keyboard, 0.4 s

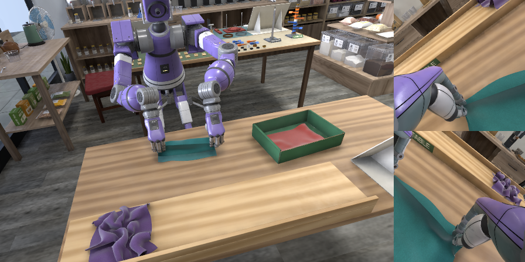R -190 611 778, -3 99 15, 22 15 -96, 0, tips 15 38 126, 21 51 126, 4 49 126, -13 47 122. L 20 611 785, -3 99 15, -21 -15 97, 0, tips 15 -35 125, 20 -48 125, 4 -50 127, -13 -46 122. Base. Camera 658, -4 57 82, 100 7 0

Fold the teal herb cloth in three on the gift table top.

R> d1 f13 s10 i4 j1 L> d1 f13 s6 i4
